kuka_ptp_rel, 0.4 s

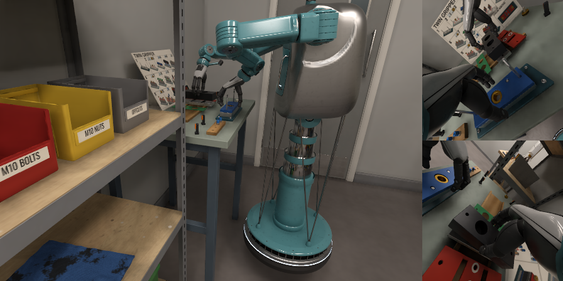R joints 63 37 -62 85 85 -63 -37, 523 -134 926, 1 -1 -100, 28 96 0, 51, tips 15 14 125, 24 79 125, 6 79 126. L joints 90 6 -115 120 38 -86 116, 353 -22 900, -2 3 -100, -99 15 2, 70, tips 15 -4 124, 21 -89 125, 4 -89 125. Torso joints 342. Base. Camera 286 1223 1210, 11 -92 -37, -99 -13 3

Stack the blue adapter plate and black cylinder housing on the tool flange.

R: GRIP(35.7)
L: PTP_REL {A1 3.04, A2 1.66, A3 3.91, A4 2.96, A5 4.13, A6 -1.83, A7 -1.77}
L: GRIP(70.4)
